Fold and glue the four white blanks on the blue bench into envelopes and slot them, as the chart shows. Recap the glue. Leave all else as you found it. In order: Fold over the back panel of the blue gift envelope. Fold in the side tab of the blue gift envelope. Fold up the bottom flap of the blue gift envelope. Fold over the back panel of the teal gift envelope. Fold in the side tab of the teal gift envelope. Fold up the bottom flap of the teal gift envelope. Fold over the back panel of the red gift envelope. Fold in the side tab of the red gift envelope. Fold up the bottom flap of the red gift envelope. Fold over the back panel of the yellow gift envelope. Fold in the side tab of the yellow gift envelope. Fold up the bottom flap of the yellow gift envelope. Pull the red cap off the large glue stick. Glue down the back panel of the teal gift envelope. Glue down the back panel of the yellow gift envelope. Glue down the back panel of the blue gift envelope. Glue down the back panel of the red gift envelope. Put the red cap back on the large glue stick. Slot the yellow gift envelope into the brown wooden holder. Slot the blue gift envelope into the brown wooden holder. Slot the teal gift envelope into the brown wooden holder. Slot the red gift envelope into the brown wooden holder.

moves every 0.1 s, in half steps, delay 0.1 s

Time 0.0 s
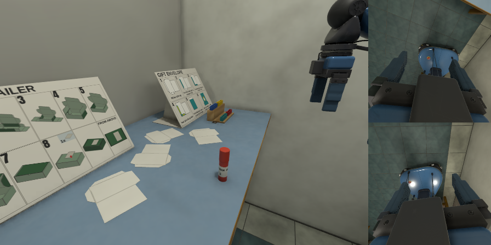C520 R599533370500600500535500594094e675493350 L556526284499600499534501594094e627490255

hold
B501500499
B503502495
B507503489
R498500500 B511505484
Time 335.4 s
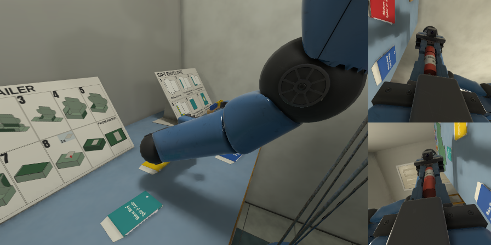C520 R523550386432500427501600500026e612506382 L522550384567501574500400500024e536506301

R492498490
hold
hold
R500500500 L509500506500502500526
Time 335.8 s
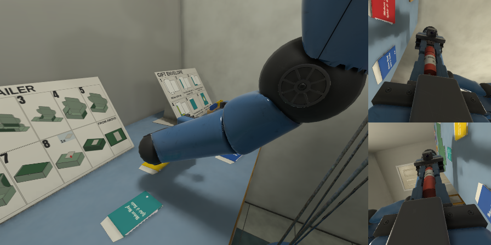C520 R523550386432500427501600500026e612506382 L521550384567501574500400500024e536506301

R503500507
R503498505
L498500498
R502500500 L478500475
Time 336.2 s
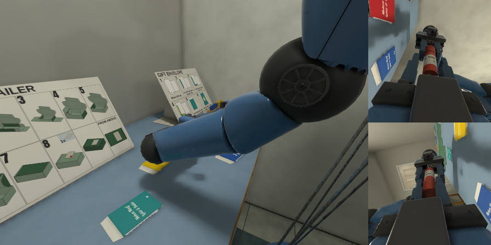C520 R523550387432500427500600500026e611506382 L522550384568501573500400500050e536506301

L460500456
L451502446
L455502449
L473500468
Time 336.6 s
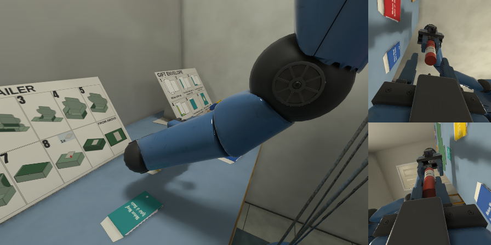C520 R523550387432500427500600500026e611506382 L513550374568500574500400500050e531505300

hold
hold
hold
hold
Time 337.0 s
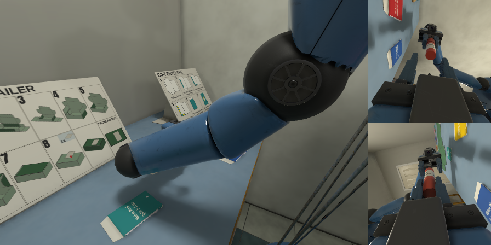C520 R523550387432500427500600500026e611506382 L512550372568500573500400500050e531505300

hold
R529506510515500485500
R559514521532500469500
R564516508539500465500
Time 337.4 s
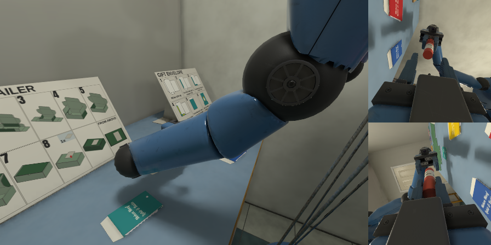C520 R529552389433517428512599512026e618508377 L511551373568500573500400500050e531505300

R550516485542500463500 L502498498
R529514457542500461500
R510510435542500459500
R502510423542498459500
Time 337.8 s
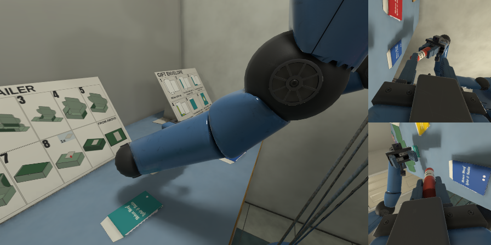C520 R537555381444557440540582541026e630508365 L512550372568501573500400500050e531505300

R500510425542498461500
R493510429542500463500
R482508433542500461500
R472506436542500461500
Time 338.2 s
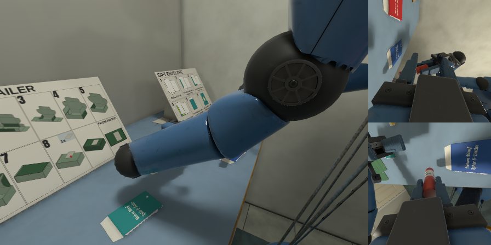C520 R536557367463584460558554561026e634508365 L512550372568500573500400500050e531505300

R467506437542500461500
R468506441538500462500
R471506448535500468500
R481512460525500476500
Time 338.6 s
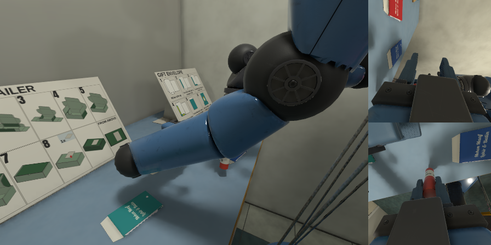C520 R528559352493599492568511572026e612507366 L512550372568500573500400500050e531505300

R489518473515500485500
R496526489507500493500
R500530498502500498500
R500522500
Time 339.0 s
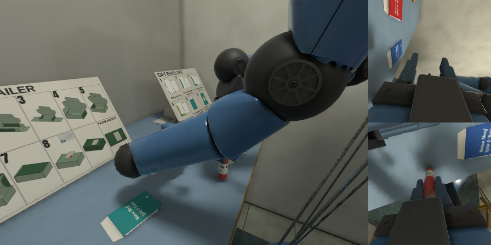C520 R527564349500600500569500573026e605506364 L512550372568501573500400500050e531505300

hold
R500502500
hold
R500500500
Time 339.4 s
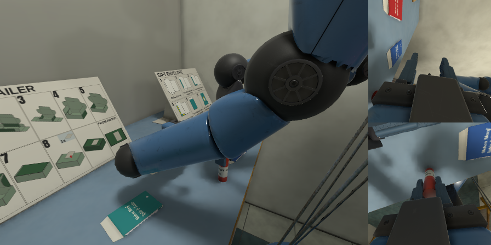C520 R526565349500600500569500573026e605506364 L512550372568501573500400500050e531505300

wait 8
R500500500500500500534
hold
hold
hold
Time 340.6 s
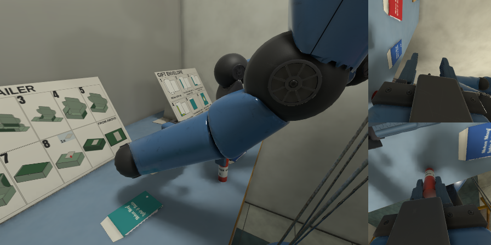C520 R526565349500600500569500573026e605506364 L512550372568501573500400500050e531505300

hold
hold
hold
hold
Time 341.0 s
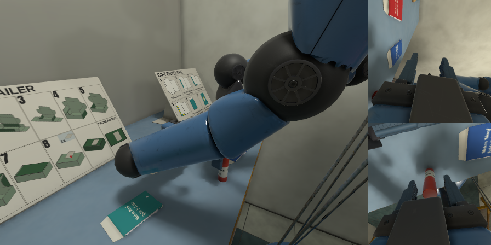C520 R526565349500600500569500573060e605506364 L512550372568501573500400500050e531505300

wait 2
R500490500
R502468500
R502450500
R500444498
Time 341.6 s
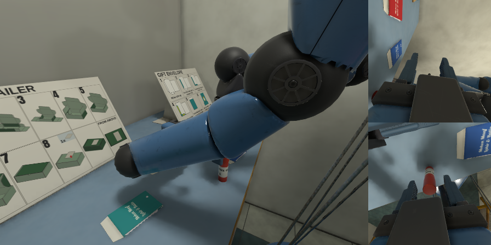C520 R527559349500600500569500573060e605506364 L512550372568500573500400500050e531505300

R500454498
R500476498
hold
hold
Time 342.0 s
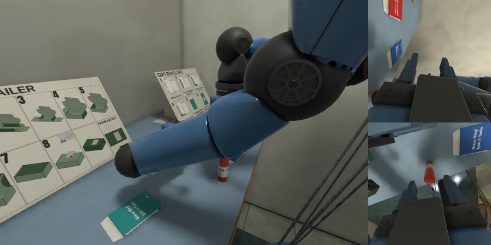C520 R527553348500600500569500573060e604506363 L512550372568500573500400500050e531505300

hold
R506472509 L485508505484480509535
R519450520 L471516511470462519500
R542470538 L468516510466454520500
R561502556 L466516508464452520500
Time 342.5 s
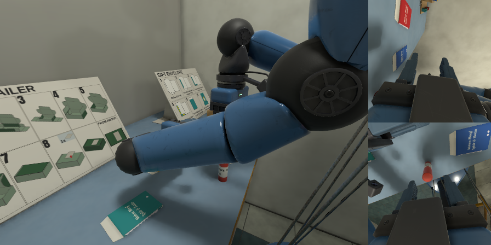C520 R529546351500600500569501573060e608507365 L507553374553517583508402516050e544508293

R569518566 L464518507461454515500
R568520570 L464520505461454511500
R564520569 L463520503460452509500
R563518567 L463518501458452506500
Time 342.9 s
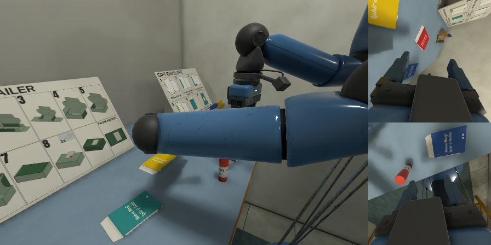C520 R544550366500600499569501573060e624508368 L500557375520547586507412547085e557508287

R565516565 L464516499459454502500
R562514561 L466516496460454498500
R538508538 L467516494460454494500
R512502512 L466516496461454493500
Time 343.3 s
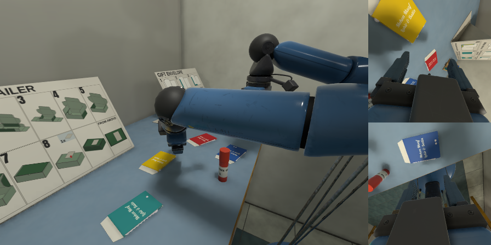C520 R557553379500600499569501573060e636508366 L492561375492572569487431571085e558508285

R500500502 L468516496461454489500
L473516493462454485500
L473514493463454483500
R500500500 L475512493463454479500
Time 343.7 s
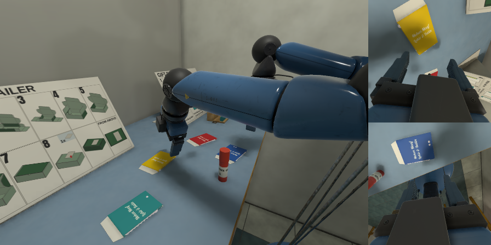C520 R558553380500600500569500573060e636508366 L486564374481588544459452578085e552508289

L479512494466454475500
L480512496469454472500
L482510497471454470500
L483506495475458473500
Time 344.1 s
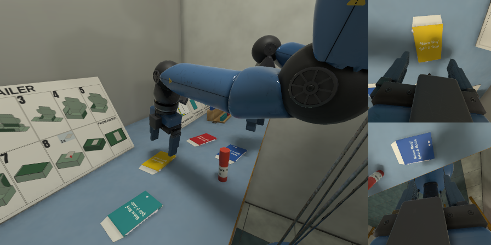C520 R558553380500600500569500573060e636508366 L481567373491599510424486564085e537505307

L489502496483474483500
hold
hold
hold
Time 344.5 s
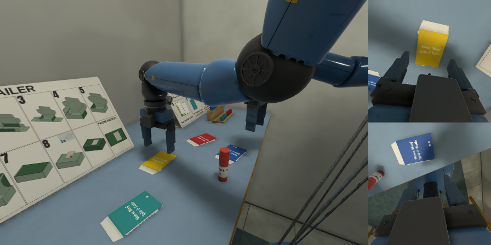C520 R558553380500600500569500573060e636508366 L479568372500600499414501551085e532503313

L500528502
L499556504500502500500
L500556502
L498540502502502500500
